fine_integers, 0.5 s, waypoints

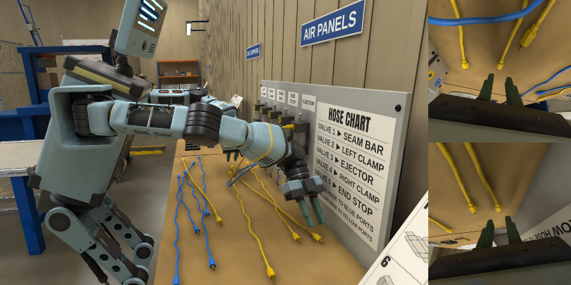R 671 -421 54, 14 -63 -77, 98 22 0, 25. L 536 172 55, -4 55 -84, -100 -7 0, 25. Base. Camera 331 -1044 466, 10 96 -26, 99 -11 -3
67125,-42079,5392,15839,19820,-5760,2541,53629,17210,5510,-19658,18326,5869,2541,0,0,0

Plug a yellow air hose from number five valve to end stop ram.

67284,-42481,1680,15556,19996,-5657,2541,54093,16940,1703,-19396,18620,5740,2541,-15,1,-1
